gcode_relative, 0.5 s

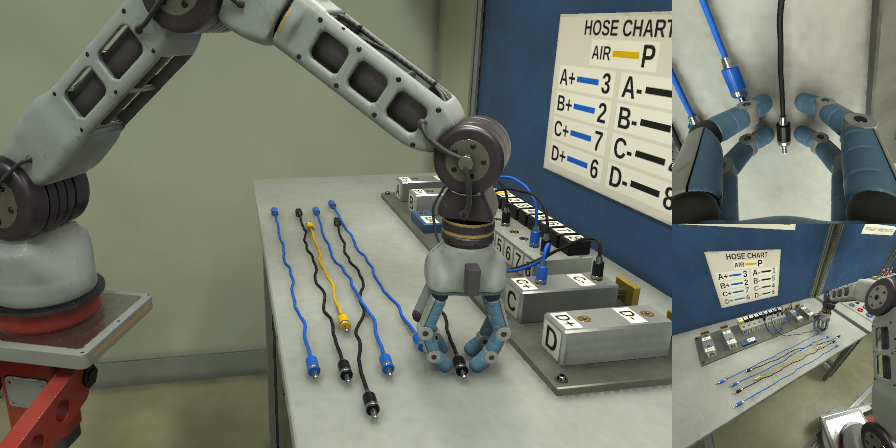R 207 -644 15, 2 0 -100, 17 -99 1, 20, tips 18 -18 146, 18 18 146, -18 18 147, -18 -18 146. Base. Camera -469 -620 402, 93 18 -32, 19 -98 0

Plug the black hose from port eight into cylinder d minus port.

G91 G1 X0.0 Y0.2 Z-1.1 A0.0 B0.0 C0.0 S9.7
M100 (thumb) 0.0 4.5 -0.2
M100 (index) 0.0 -6.3 0.1
M100 (middle) 0.0 -4.1 -0.3
M100 (ring) 0.0 5.0 -0.5
